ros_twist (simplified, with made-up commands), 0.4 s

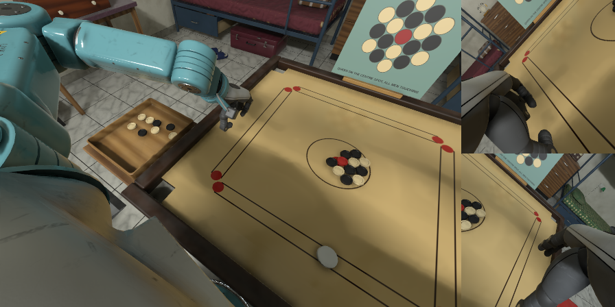R 527 -211 870, 0 0 -100, 100 0 0, 96, tips 15 -12 123, 21 106 124, 4 106 125. L 513 292 771, 0 0 -100, -100 -5 0, 25, tips 16 -19 107, 17 -75 108, 6 -43 74. Camera 223 49 1141, 44 40 -81, 67 -74 0

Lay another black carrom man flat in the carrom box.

right_twist: {linear: {x: 0.000, y: 0.000, z: 0.000}, angular: {x: 0.00, y: 0.00, z: 0.00}}
right_gripper: {position: 0.096}
right_thumb: {thumb_x: 0.000, thumb_y: 0.000, thumb_z: 0.000}
right_index: {index_x: 0.000, index_y: 0.000, index_z: 0.000}
right_middle: {middle_x: 0.000, middle_y: 0.000, middle_z: 0.000}
left_twist: {linear: {x: 0.102, y: -0.213, z: -0.002}, angular: {x: 0.00, y: 0.01, z: 0.05}}
left_gripper: {position: 0.026}
left_thumb: {thumb_x: 0.000, thumb_y: 0.000, thumb_z: 0.000}
left_index: {index_x: 0.000, index_y: 0.000, index_z: 0.000}
left_middle: {middle_x: 0.000, middle_y: 0.000, middle_z: 0.000}
